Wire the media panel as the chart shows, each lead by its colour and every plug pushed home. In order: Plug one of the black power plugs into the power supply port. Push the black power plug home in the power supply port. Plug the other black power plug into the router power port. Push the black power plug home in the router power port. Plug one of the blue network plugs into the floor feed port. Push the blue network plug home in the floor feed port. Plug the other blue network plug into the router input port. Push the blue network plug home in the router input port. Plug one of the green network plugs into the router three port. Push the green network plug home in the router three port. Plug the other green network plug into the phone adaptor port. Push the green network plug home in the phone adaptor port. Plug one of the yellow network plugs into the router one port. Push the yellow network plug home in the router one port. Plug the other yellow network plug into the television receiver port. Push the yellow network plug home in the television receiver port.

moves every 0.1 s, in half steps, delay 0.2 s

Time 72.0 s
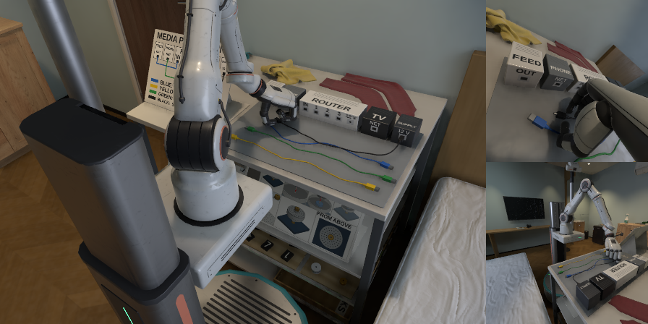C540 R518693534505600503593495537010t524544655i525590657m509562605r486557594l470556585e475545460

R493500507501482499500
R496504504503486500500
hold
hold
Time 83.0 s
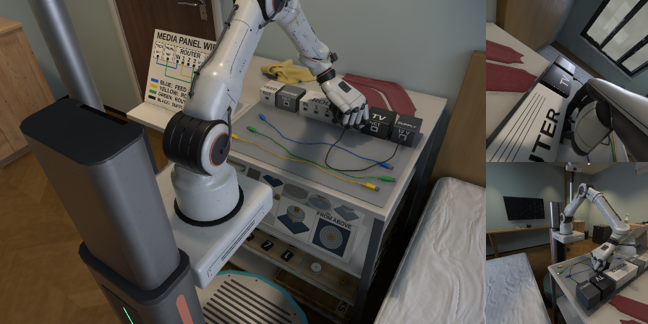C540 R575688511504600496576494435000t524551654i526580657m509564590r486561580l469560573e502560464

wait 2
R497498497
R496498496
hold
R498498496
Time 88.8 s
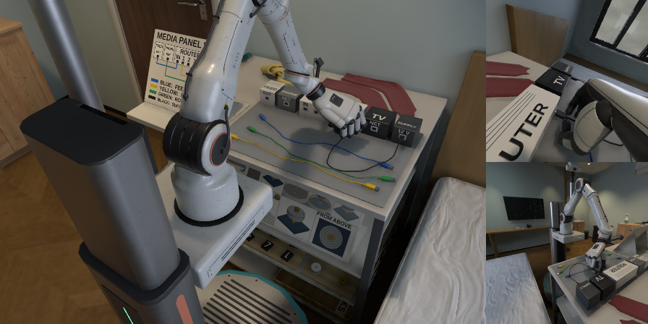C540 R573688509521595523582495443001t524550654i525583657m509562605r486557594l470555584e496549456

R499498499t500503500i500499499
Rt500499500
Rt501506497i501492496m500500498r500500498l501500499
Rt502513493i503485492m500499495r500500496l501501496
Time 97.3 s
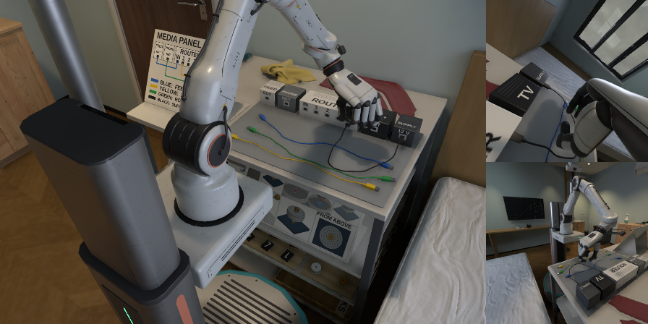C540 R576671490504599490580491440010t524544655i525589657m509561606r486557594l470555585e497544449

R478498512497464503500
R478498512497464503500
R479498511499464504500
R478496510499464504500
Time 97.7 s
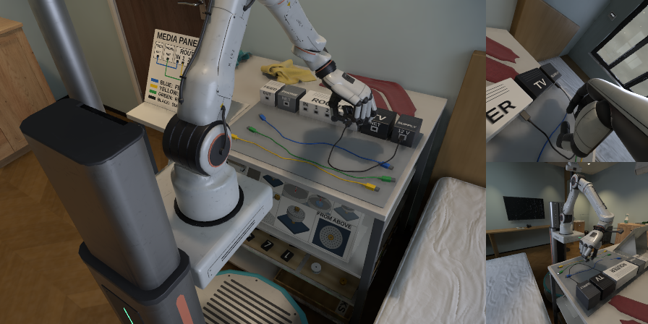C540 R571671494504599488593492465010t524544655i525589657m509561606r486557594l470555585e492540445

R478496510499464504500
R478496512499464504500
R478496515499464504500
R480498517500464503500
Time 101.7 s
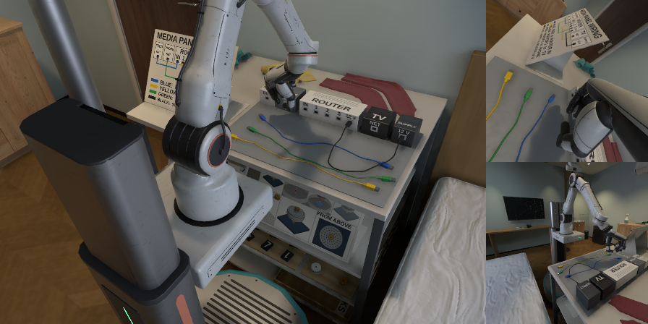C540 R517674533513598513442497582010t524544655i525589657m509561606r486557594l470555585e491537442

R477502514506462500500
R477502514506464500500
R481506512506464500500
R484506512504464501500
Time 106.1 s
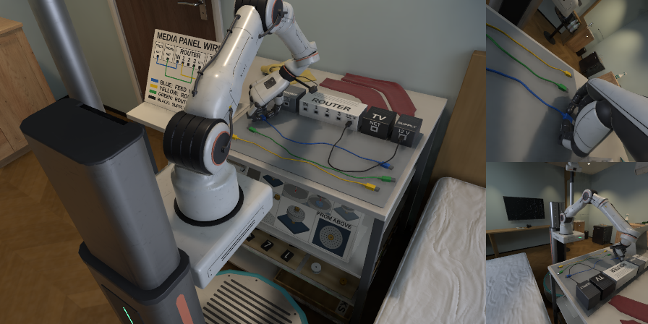C540 R502694543486597521408495461005t524547654i525586656m509562595r486558585l470558576e500572474

R500506500491498495500t500497501m499500509l501498508
Rt500496502i499503502m500500503
Rm500500503
Rt500496502i499503502
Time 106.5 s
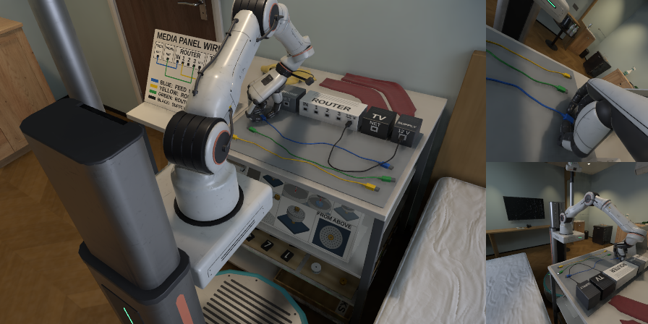C540 R502695542491599510408495461007t524546653i525587655m509562603r486557593l470555584e499575477

Rt500496502i499504502
Rt500500502i500501502
Rt500504501i500497501
hold
Rt500504500i500496500
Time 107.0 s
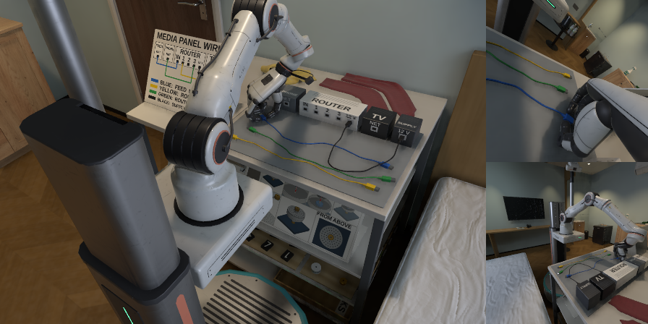C540 R502694542491599510408495461005t524548654i525587656m509561605r486557593l470555585e499575477

Ri500496501
Rt500502501
Rt500502501i500496501
Rt500499500i500500501
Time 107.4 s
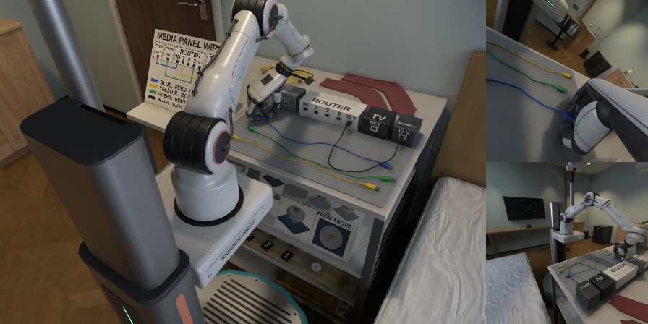C540 R502694542491599510408495461001t524551654i525584656m509561605r486557593l470555585e499575477

Rt500500499i500498499m500501497r500500497l500501497
Rt500501499m500500495r500500496l501500496
Rt500502500i500497500r500500496l501501496
Rm500500495r500500496l501501496
Rm500500496r500500496l501501496
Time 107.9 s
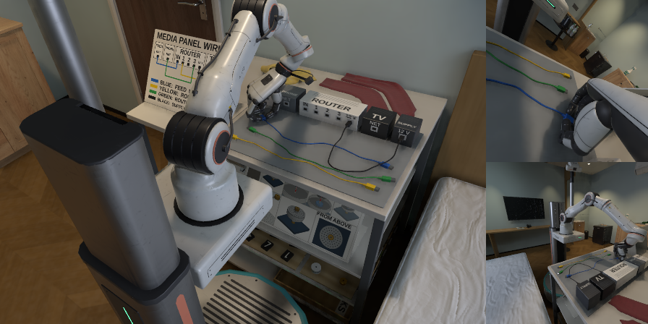C540 R502695542491599510408495461000t524551653i526583655m509562601r486557590l470555581e499575477

Rm500500496r499501496l500501497
Rm500500496r499501496l500501497
hold
Rm500501497r500501497l500501498
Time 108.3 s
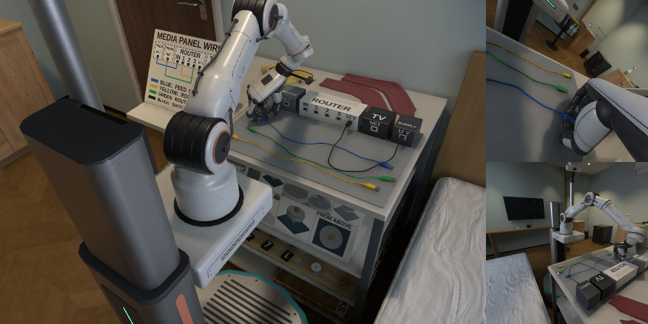C540 R502695542491599510408495461000t524551654i526583655m509562596r486558585l470557577e499575477

hold
R500500497
R501494499t501502499m500501499r500502499
R501486499
R501480499t501504499i501497499
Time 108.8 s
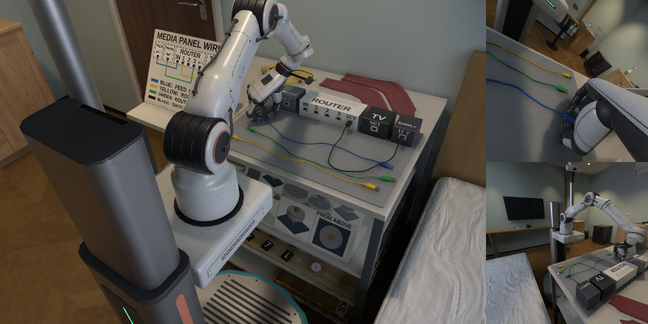C540 R502694542491599510408495461001t524551654i526582656m509563592r486559582l469558574e499575477

R501478499t500502499i500498499m500500501r499500500
R500480497t500501500m500499502r500499502l501499501
R498480496499500501500m500499503r500499503l501499502
R498480496m500499503l501499502
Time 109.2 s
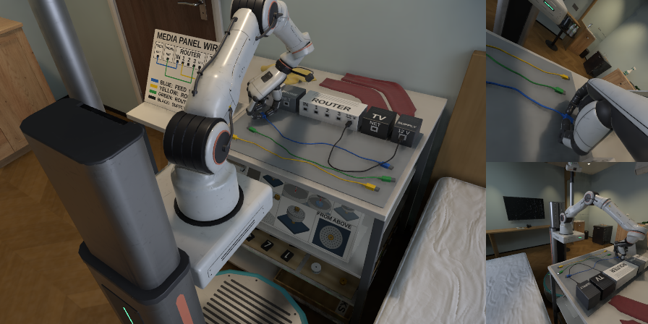C540 R502691543491599510408495461001t525551654i526583656m509563592r486560582l469558575e498572475

R501482499r500500502l500500502
R501488499
hold
hold
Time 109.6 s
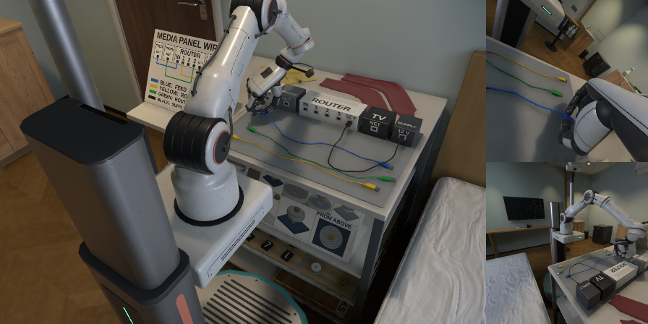C540 R502687542490599510408495461000t525551654i526583656m509562595r486559585l469557577e498571475

R501482499500502500500
R504464501500504500500t500503499i500497499
R507446504501506501500t500504498m500501498r499500498l501500498
R509434505501506501500i501496498m500501497r499501497l501501497
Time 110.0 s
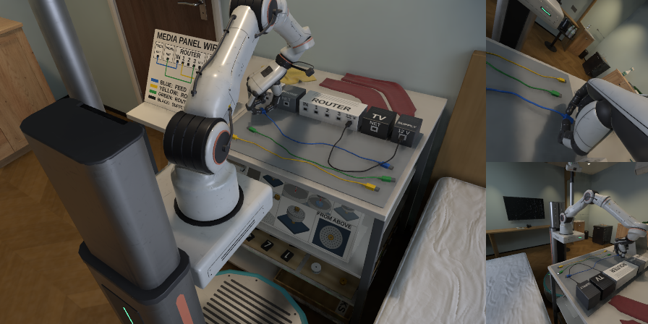C540 R502683543490599510408495462000t525551654i526583656m509562595r486559585l469557578e498569474

R512420505500506500500m500501497r500501497
R510412509500508500500t501504499m500501497r500501497l500501498
R510412509500508500500t501505498i501495498r500501497l500501498
R509416508500508500500t501506498i501494498m500500498
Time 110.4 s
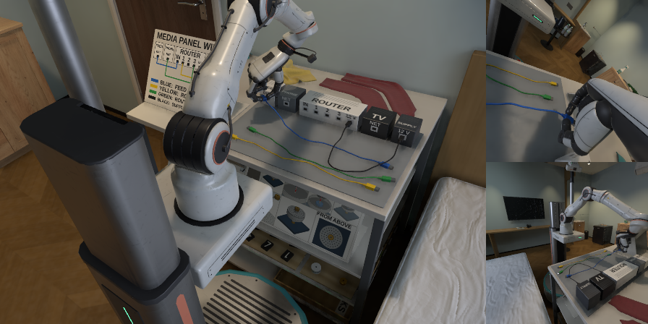C540 R504669544491599511406495467000t524551654i526582656m509563592r486560582l469558575e497562469

R509422508499510501500t501507497i501493497
R508422512499510501500t501508497m500500499l500500499
R502422515500510500500r500501499
R497416519500512500500i501492496
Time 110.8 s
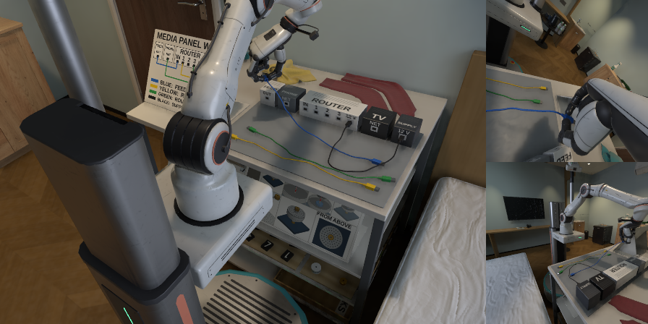C540 R506651547492599511404495473000t525551654i526582656m509563590r486560580l469559573e496558466

R490416520500514500500
R483418522500514500500
R474426523499512501500
R467434524499512501500
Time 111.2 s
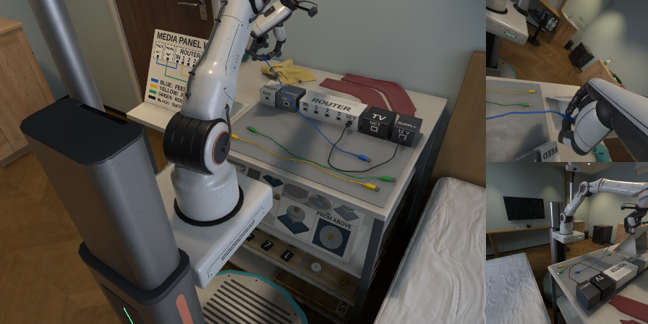C540 R504631552493599512401495484000t524552654i526582656m509564589r486561579l468559572e494554464

R460448529501512501500
R456462531501510501500
R462474525500508500500
R471482517t501506498i501495498
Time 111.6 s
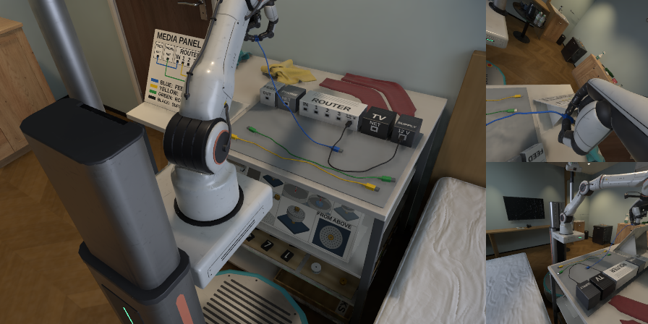C540 R496620559494599512400495492000t524552654i526582656m509564589r486561579l468559572e491553464

R485490508501502501500i501494497
Rt501504499i501496499
Rt501503499l501500500
Rr499500500
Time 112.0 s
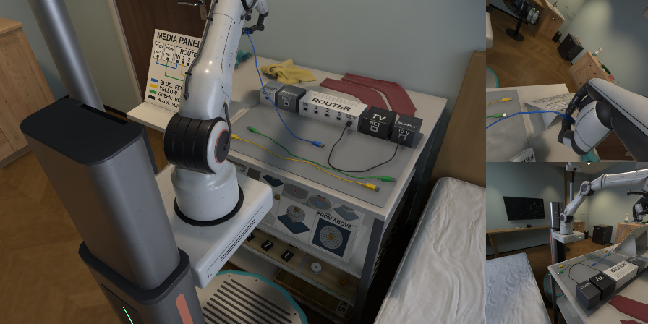C540 R492618562494599512400495495000t524552654i526582656m509564589r486561579l468559572e489554465

Rm500500501r499500501l501500501
hold
hold
hold
hold
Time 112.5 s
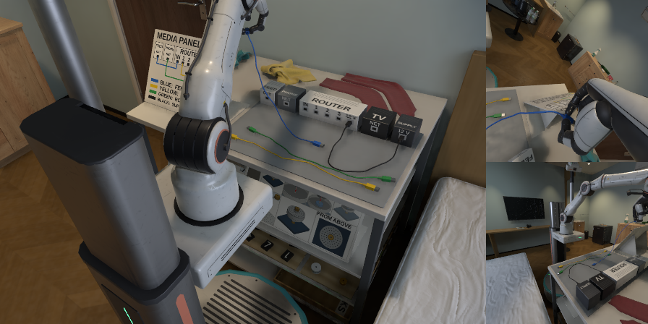C540 R492618562494599513400495495000t525551655i526582657m509564590r485561580l469559573e489553465

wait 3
R514502488500504500500
R527508479500510500500
R544516472501516501500t500504498i500496497
R554524467501520501500
R548532468500524500500
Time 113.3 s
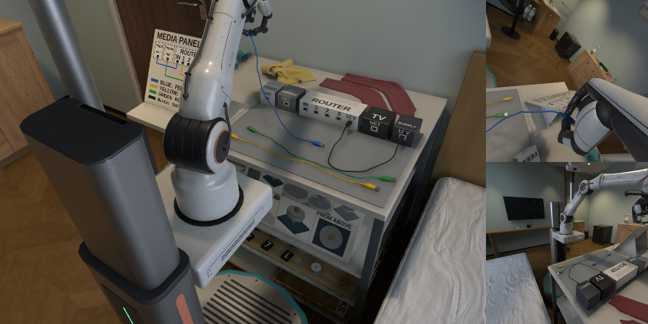C540 R498620559495599513400494502000t525551655i526582657m509564590r485561580l469559573e491550461

R537542471500526500500t501505498i501495498m500500499r500500499
R526554477501530499500t501506498i501494498l501500499
R522566482501532499500t501507497i501494497
R512574484501534499500t501508497i501493497
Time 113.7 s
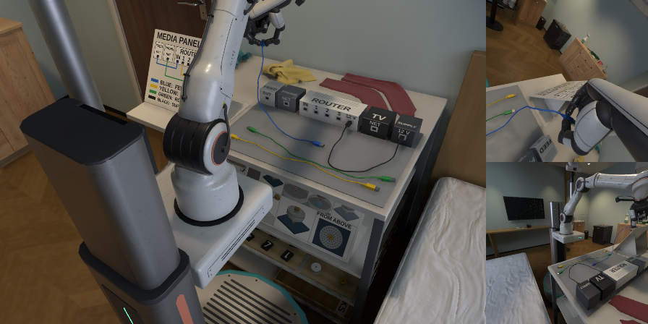C540 R506630553497599514403494522000t525551654i526582656m509564590r485561580l469559573e492546455

R505580486501532499500t501509496i501492496
R495578490501528499500
R486576495503522500500
R476572503503520500500
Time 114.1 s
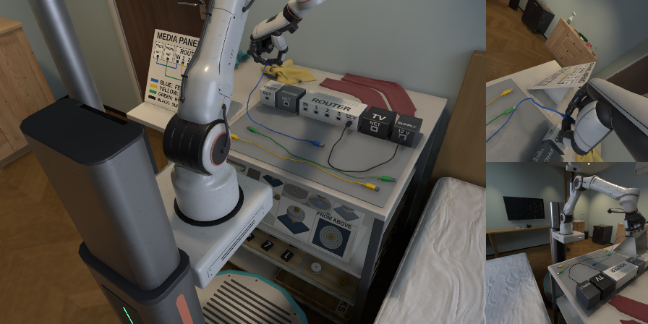C540 R508647551500599514411493544000t524552654i526582656m509564589r485561580l469559572e492543451

R474572508503520500500
R474572511503518500500
R475576513503514500500
R479576514503508500500
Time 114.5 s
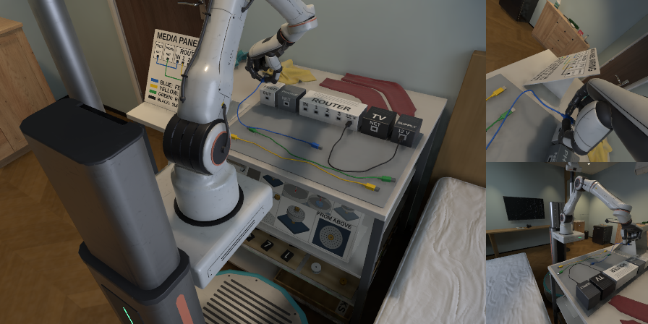C540 R503664553501599514418493557000t524552654i526582656m509564589r485561580l469559572e491545454

R485572514504502501500
R492568515504498501500
R498560514504498501500
R501548511
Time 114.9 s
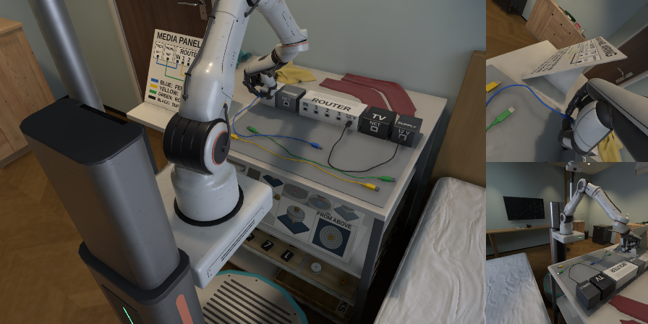C540 R500682557501599516420491559000t524552654i526582656m509564589r485561580l469559572e493552461

R500534506
R499516501
R499504499503500500500t501507497i501493496
Rt501504499i501496498r500501499
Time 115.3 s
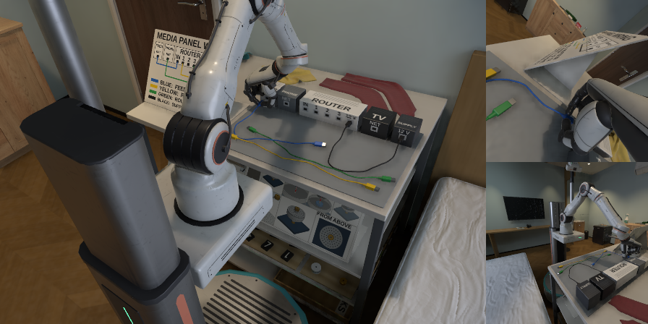C540 R500688558500599516420491559000t524552654i526582656m509564589r485561580l469559572e495557466

Rt501503499
Rr500500501
Rm500500501l500500501
R501496499
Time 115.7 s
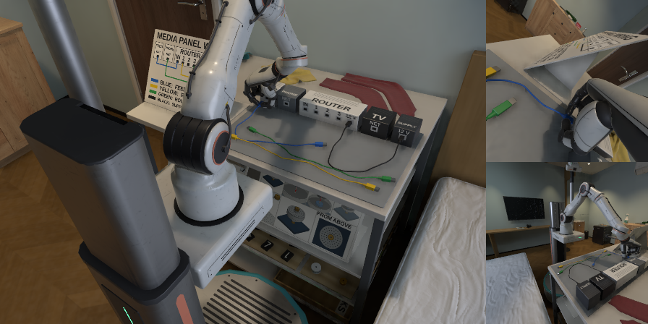C540 R500688558500599517420490559000t525551655i526582656m509564589r486561579l469559572e495557465

R503496503
R507494507
R509496508
R510496507
R510496507
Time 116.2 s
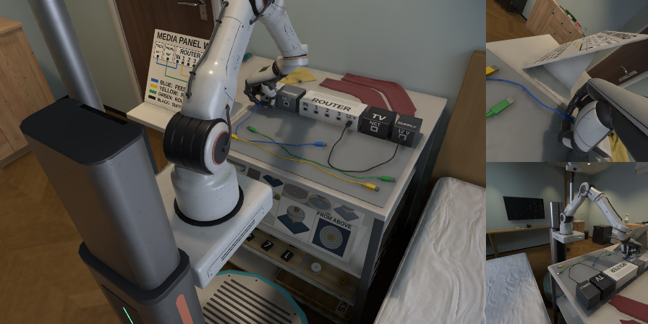C540 R501688560501598517420490559000t525551655i526582656m509564590r486561580l468559573e496558466

R510494507
hold
hold
hold
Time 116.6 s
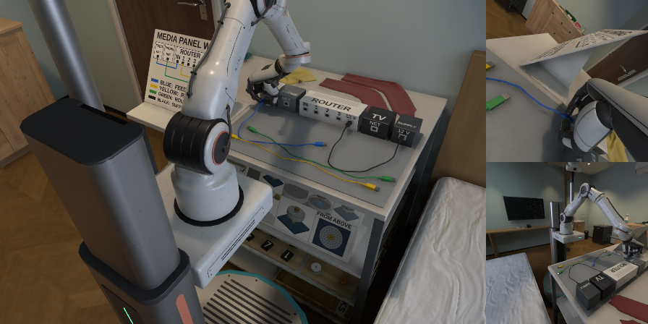C540 R503688561500599517420490559000t525551655i526582656m509564590r486561580l468559573e497559467

R501498499
hold
R504498501
R504498504
hold
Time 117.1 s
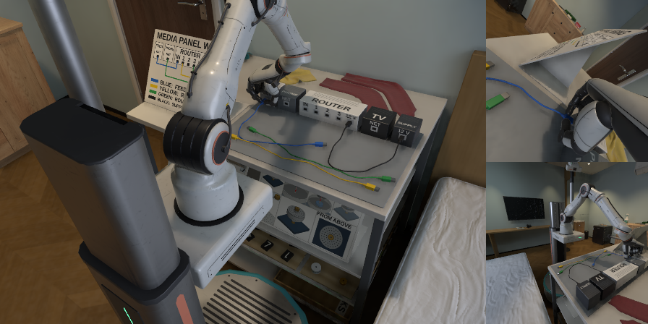C540 R503688562500599517420490559000t525551655i526582656m509564590r486561580l468559573e497559467

Rt500505498l501500500
R501498499t500506498i501495498m500500499r500500499
Ri501494497l501500499
Rt500507497i501493497
